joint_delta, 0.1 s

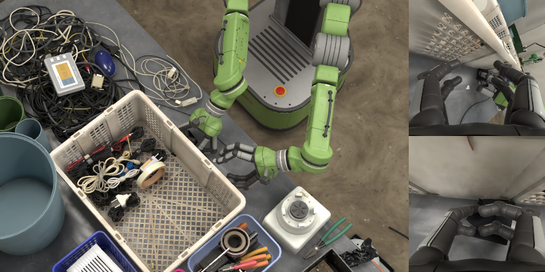R joints -44 48 -1 38 131 57 -56, 680 227 18, 72 11 -68, 14 -99 0, 0, tips 0 0 147, 18 11 108, -18 11 108, -18 -11 108. L joints 38 12 45 32 97 -96 88, 650 357 91, 70 -61 -38, -13 -63 77, 60, tips 18 38 147, 18 -38 147, -18 -38 146, -18 38 146. Torso joints 516. Camera 1145 805 1795, -28 -30 -91, -75 66 1

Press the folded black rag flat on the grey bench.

R500502498497500498502500t500499500i500500500m500500500r500500500 Lt500500500i500500500m500500500r500500500
